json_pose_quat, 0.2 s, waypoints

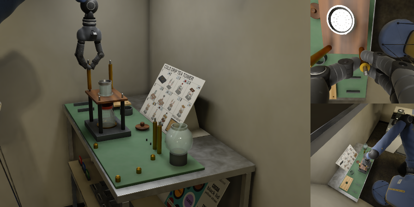R 587 6 315, -5 0 -100, -99 -16 5, 2, tips 0 -14 176, 15 6 177, -15 14 178. Base. Camera 482 -1605 643, 24 92 -31, 97 -25 1
{"arm": {"position": [0.587, 0.006, 0.315], "rotation": [0.015, 0.762, -0.648, -0.018], "gripper": 0.002, "thumb": [0.000, -0.014, 0.176], "index": [0.015, 0.006, 0.177], "middle": [-0.015, 0.014, 0.178]}, "base": [0.000, 0.000, 0.000]}

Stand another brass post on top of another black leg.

{"arm": {"position": [0.587, 0.006, 0.313], "gripper": 0.000, "thumb": [0.000, -0.003, 0.171], "middle": [-0.015, -0.002, 0.170]}, "base": [0.000, 0.001, 0.001]}
